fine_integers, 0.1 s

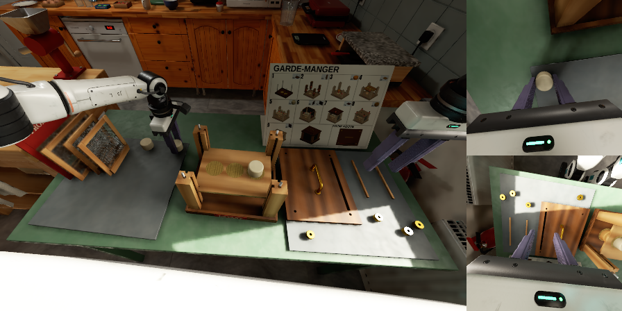R 415 -329 198, 1 1 -100, -4 100 1, 50. L 567 276 25, 0 0 -100, -100 1 0, 45. Base. Head 6 53. Camera 144 7 547, 60 6 -80, 10 -99 0
41518,-32926,19824,-613,31337,107,5012,56672,27559,2483,-22142,22270,18,4480,0,0,0,1003,9194

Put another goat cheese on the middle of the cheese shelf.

41517,-32925,19824,-613,31337,107,5012,56665,27564,2494,-22156,22263,19,3988,0,0,0,992,9192
